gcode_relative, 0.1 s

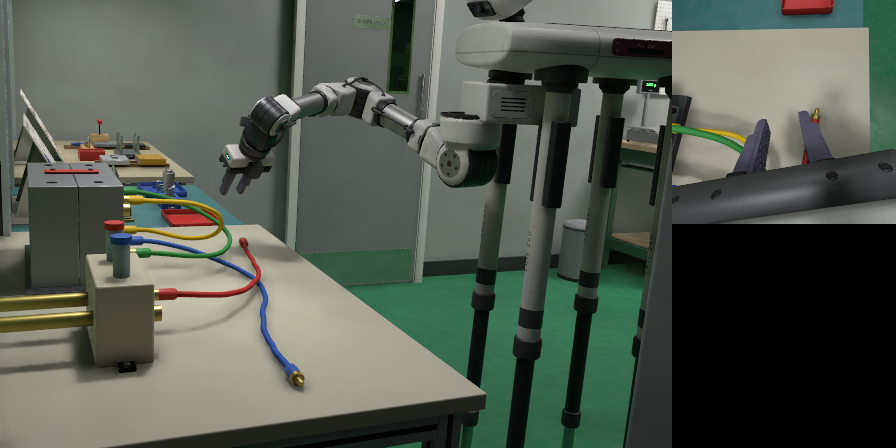R 753 -102 996, 35 -51 -79, -83 -56 0, 34. Base. Camera 698 1577 1281, -11 -97 -21, -99 10 6

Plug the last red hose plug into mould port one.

G91 G1 X-6.5 Y-2.7 Z-19.3 A0.2 B0.1 C-6.2 S34.3
